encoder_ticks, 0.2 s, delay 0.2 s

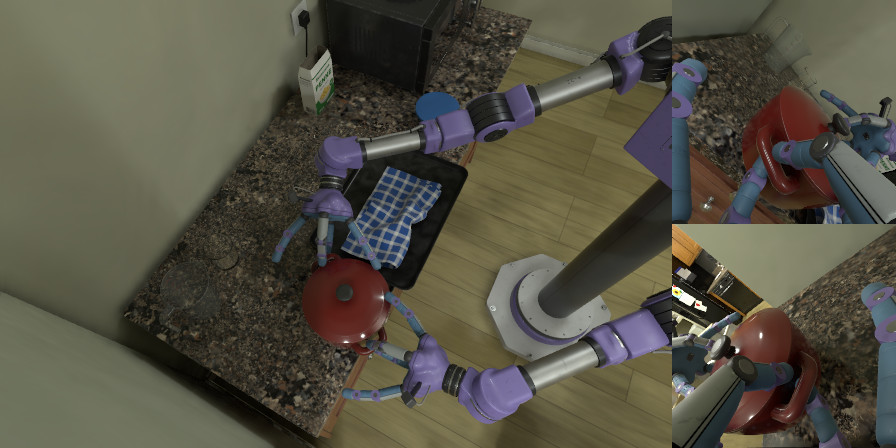R joints 60 21 28 103 -84 121, 890 -336 1040, 59 72 -36, -22 -28 -93, 14, tips 0 1 172, 116 0 177, -1 35 182, -135 0 167. L joints 59 -11 29 80 -58 122, 898 -105 1039, 51 -82 -27, 22 -18 96, 4, tips 0 -4 169, 115 0 177, -1 -28 180, -116 1 177. Camera 1019 75 2029, -19 -43 -88, -86 51 -6
2730,2292,2367,3217,1090,3429,14,0,1,172,116,0,177,-1,35,182,-135,0,167,2718,1919,2379,2958,1389,3440,4,0,-4,169,115,0,177,-1,-28,180,-116,1,177

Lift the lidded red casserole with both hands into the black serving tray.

2720,2294,2392,3212,1086,3449,0,1,9,166,115,0,177,-2,-8,157,-127,0,172,2715,1919,2391,2956,1384,3449,0,3,-8,166,116,0,177,-6,8,157,-116,0,177
